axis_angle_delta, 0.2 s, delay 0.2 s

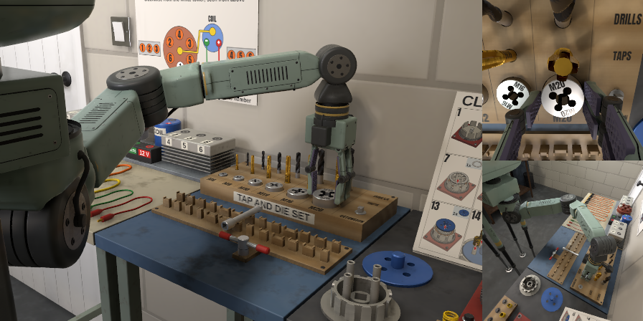R 794 -80 65, 0 0 -100, 1 -100 0, 54. Base. Camera -40 -521 416, 75 59 -30, 62 -78 1

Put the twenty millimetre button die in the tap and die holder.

position: 0.1 0.0 -1.0; rotation: 0.02 0.34 0.94 0.5; gripper: 6.9
base: 0.0 0.0 0.0
